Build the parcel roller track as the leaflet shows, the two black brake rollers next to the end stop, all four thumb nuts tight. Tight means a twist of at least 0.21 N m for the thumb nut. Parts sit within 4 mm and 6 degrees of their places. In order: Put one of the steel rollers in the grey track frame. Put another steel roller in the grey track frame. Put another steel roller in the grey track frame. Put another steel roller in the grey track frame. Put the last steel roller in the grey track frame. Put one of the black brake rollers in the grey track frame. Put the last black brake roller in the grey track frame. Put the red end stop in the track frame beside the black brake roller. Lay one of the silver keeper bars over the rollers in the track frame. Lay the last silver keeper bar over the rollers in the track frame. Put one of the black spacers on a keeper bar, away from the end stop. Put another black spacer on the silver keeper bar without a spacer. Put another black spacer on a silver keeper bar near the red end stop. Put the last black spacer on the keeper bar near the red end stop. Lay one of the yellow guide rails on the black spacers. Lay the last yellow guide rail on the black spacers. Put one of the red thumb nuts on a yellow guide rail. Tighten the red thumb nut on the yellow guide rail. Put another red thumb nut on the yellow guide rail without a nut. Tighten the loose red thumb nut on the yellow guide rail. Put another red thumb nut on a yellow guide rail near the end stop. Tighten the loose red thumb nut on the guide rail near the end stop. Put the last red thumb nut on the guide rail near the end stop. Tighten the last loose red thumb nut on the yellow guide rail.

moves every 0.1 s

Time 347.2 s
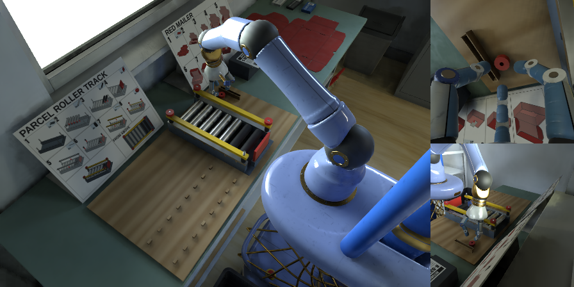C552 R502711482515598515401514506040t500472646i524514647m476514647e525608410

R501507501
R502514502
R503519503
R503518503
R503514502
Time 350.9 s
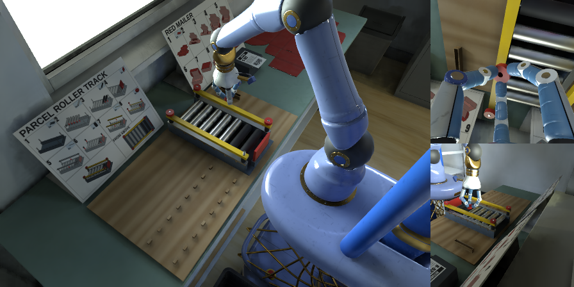C552 R509689444508599510424513437018t500485645i517507645m483507645e543578389

R513489442493469499500
R513491441494468500500
R513492442494468500500
R514494442494467500500
R514496442494467500500
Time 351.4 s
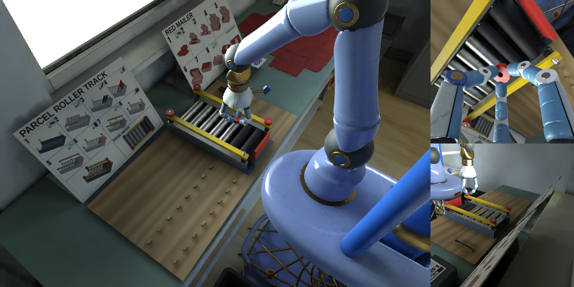C552 R516685413503600505472506404018t500485645i517507645m484508645e559567374

R513499443494467501500i486496493m513496494
R512503447495469502500
R509507459496476501500
R506510473497484501500
R503507487498492501500
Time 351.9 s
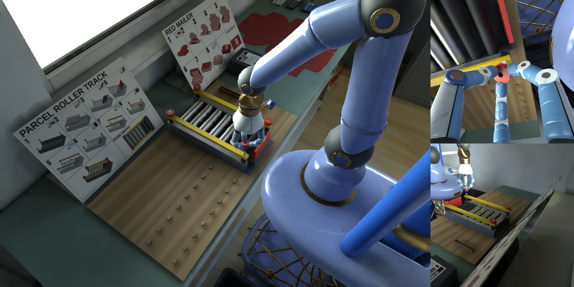C552 R521688391500600501515501401019t500485645i517507645m484508645e568564365

hold
hold
hold
R498506501
R498512502
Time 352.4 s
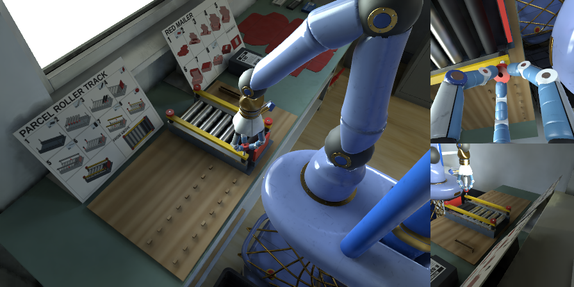C552 R521690391500600500516500401019t500485645i517507645m484508645e568564366

R498513502
R499511500
R500506499500500500500
hold
hold
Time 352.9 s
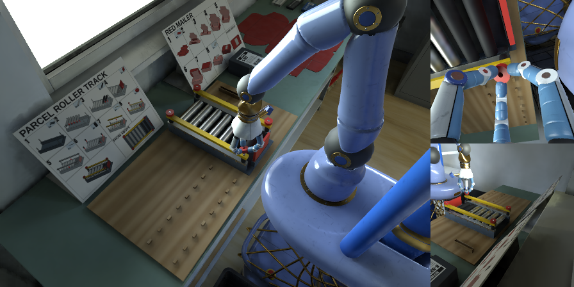C552 R520694391500600500516500401019t500484645i517507645m484508645e563565369

R501503500t500508496i485496493m513495494
R501506499500502500500
R501506499500511500500
R501506499500523500500
R501505499500538499500t500509495i483496492m514495494
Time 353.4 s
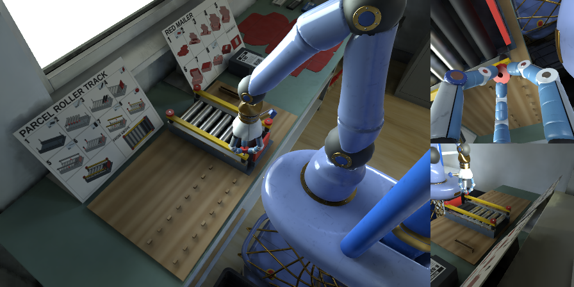C552 R521694391499600500493500400018t500485644i518506645m485508644e563565369

R501505499500550499500t500510495i480496491
R501505499500556500500i480493490m516492492
R501505498500557500500t500510495i479493489m517490491
R500505498499558500500t500511495i478492489
R500505499499558500500i477494488
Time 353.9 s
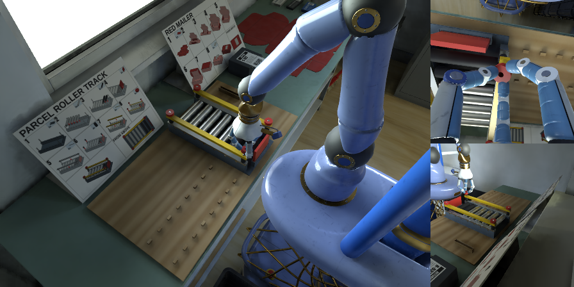C552 R521694391500600500412500453018t500485643i520503645m488510643e562565368

R501505498500558500500t500511495i476495488m515488491
R500505498500557500500
R500504498499557500500
R499505498499558500500
R499504499500558500500
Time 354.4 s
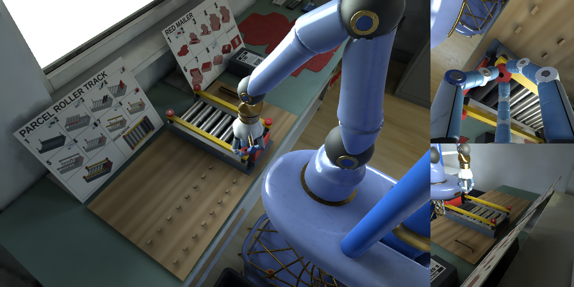C552 R521694391501600500415501552018t500486643i520503645m488511644e561565366

R499504499501557501500
R499505499501557501500
R498504500500558501500
R498504500500558501500
R498504500501558500500e492501494
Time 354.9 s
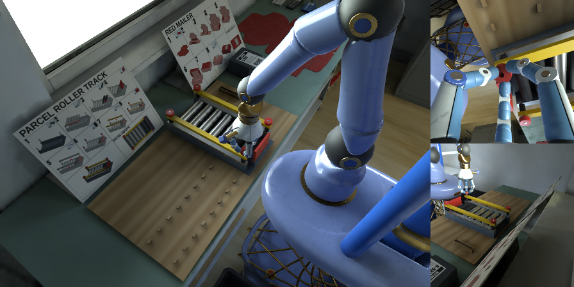C552 R521694390500600499501501600018t500486643i520503646m488512644e561565365

R498504500501557500500
R498504501501557500500
R499504501501558500500t500509496i478494489m515487491
R499504501502558500500
R500504502502558500500
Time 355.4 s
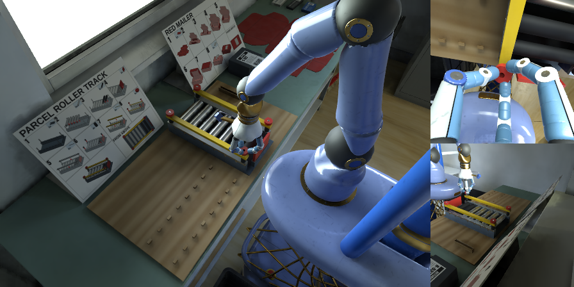C552 R521694390500600499586500550018t500486643i520503646m488513644e559566363

R500504502501557500500
R500504502501557499500i476496488m513486491
R500504501501558499500
R500504501501558499500t500508497i478496489
R501504501501557498500e484504484
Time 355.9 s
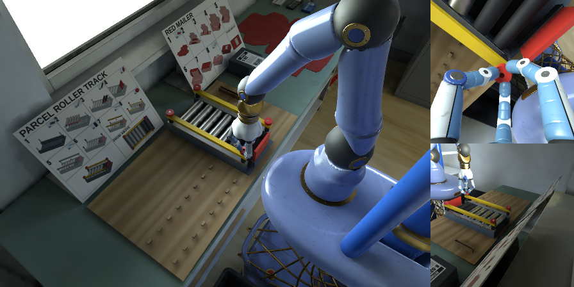C552 R520694391499600499587501451018t500486643i520503646m488513644e557566360

R502505500500554498500e472510466
R502505499500550498500e458520445
R501504499500542498500e454529438
R501504499501533499500e456535443
R501504499500527499500e456542448
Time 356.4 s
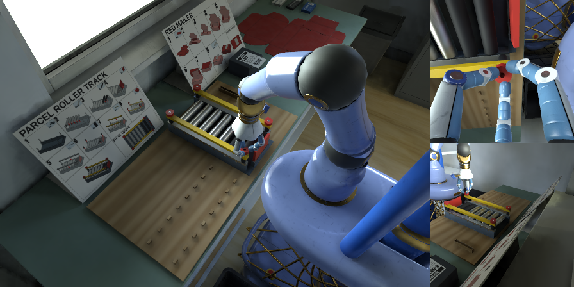C552 R521695391499600500530501404018t500486643i520504646m487512645e541576336

R501504499499525499500e451556448
R500503499499523499500e446577448
R499503499500516499500e460565464
hold
Ri479496490m514488491
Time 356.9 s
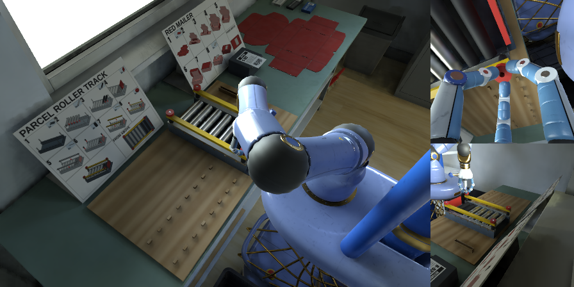C552 R521695391500600501503501400018t500486643i520503646m487512645e523602315

R500504500498500500500
hold
R499503499t500507497i480497491m513488492
hold
Rt500506497i483497492m511490493
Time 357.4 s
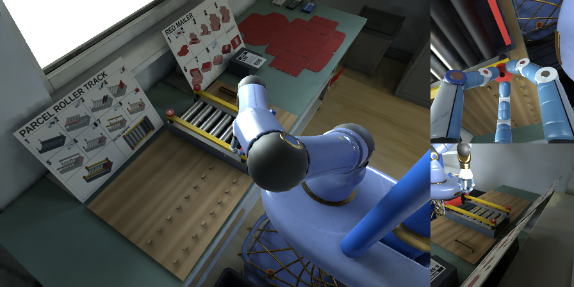C552 R521695392500600501503501400018t500486643i520503646m487513645e523602315

R500505499499499500500t500503499i493499497m505495497e496504501
R501507500499498500500t500499500i501500500m499500500
R501507500499494500500i501500500m499500500
R501506499499489500500t500497501i501501500m499500500
R501505499499478500500t500496502i501501500m498500500
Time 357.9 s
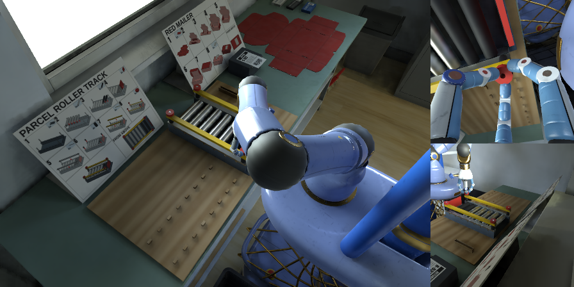C552 R521695392499600501516501401021t500487641i522504646m485515645e522602316

R501505499499466499500t500493503i503502500m497501500
R501504499499455499500t500492503m497501500
R500503499499446500500t500491504m498501500
R499503499499442500500t500491504m499500500e512478514
R499504500500441500500
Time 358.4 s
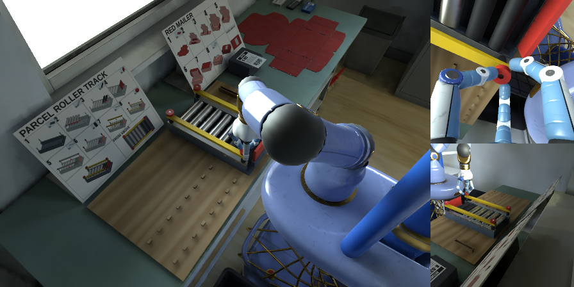C552 R521696392500600500587500450027t500484641i525506646m482515645e528592321

R499504499500440500500t500490505m501500500
R500503499499440500500
R500503499499441500500t500489506e515479522
R499504499499441500500
R499504498500440499500t500489506
